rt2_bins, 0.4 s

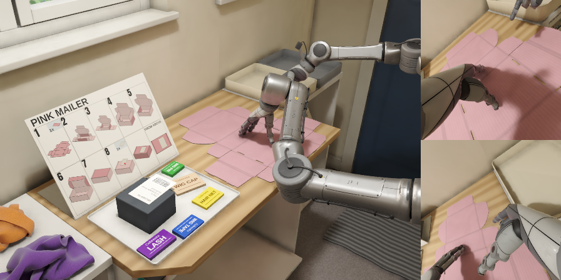R 769 -252 898, 5 87 -50, 72 -37 -58, 74, tips 9 -10 133, 16 112 134, 6 47 80, -11 43 71. L 699 -49 829, -31 0 -95, -91 28 29, 104, tips 15 -32 136, 28 -149 112, 6 -160 115, -18 -151 110. Base. Camera 169 1100 1591, 48 -71 -52, -83 -56 0

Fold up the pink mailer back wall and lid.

0 128 128 128 128 128 128 74 128 128 128 128 128 128 128 128 128 128 128 128 110 130 128 128 128 128 3 128 128 128 128 128 128 126 131 130 128 128 128 128 128 128
